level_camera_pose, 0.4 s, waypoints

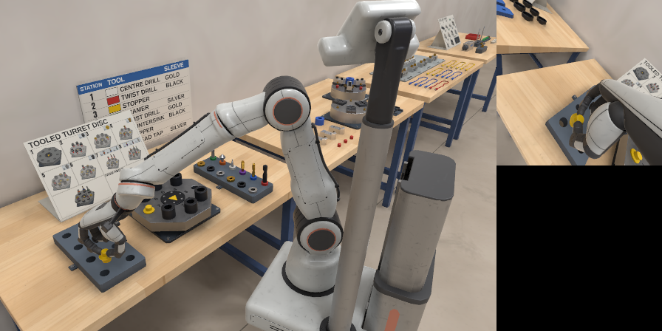R -400 769 824, 1 100 1, -94 1 34, 4, tips 25 48 154, 28 84 157, 9 62 90, -14 60 80, -31 59 73. Base. Camera 855, 0 50 87, 100 -1 0
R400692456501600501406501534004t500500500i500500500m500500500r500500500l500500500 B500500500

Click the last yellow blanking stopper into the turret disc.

R410685475502600501419501559000t502516493i501483491m500501500r499501499l501500500
